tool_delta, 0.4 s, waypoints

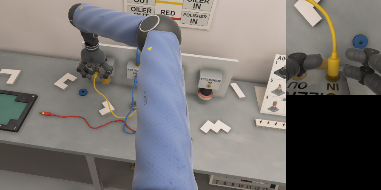R -200 869 884, -1 100 0, -99 -1 15, 32, tips 0 -28 159, 15 27 160, -15 26 160. Base. Camera 1883, 3 75 66, 100 -3 0

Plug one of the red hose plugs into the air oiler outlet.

R499500500500500500499t500500500i500499500m500500500 B500500500
